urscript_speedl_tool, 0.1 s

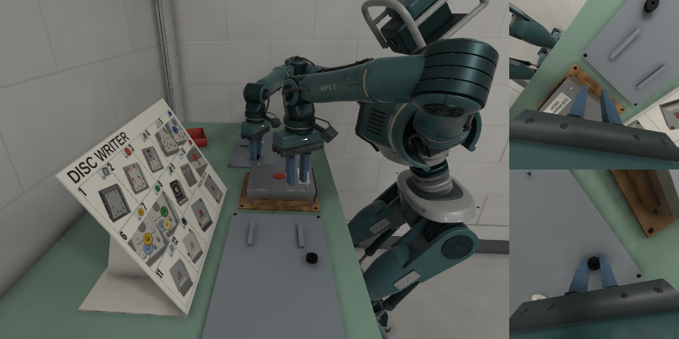R -1 433 974, -1 100 0, -51 -1 -86, 20. L 96 356 664, 1 100 -1, -90 0 -44, 24. Base. Camera 448, -1 45 89, 100 1 0

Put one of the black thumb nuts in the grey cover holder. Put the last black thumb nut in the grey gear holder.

speedl(in_tool([0.000, 0.000, 0.000, 0.00, 0.00, 0.00]), a=5) # right
rq_move(231) # right
speedl(in_tool([-0.218, -0.060, -0.019, 0.03, 0.01, 1.15]), a=5) # left
rq_move(198) # left
set_base([0.000, 0.000, 0.00])
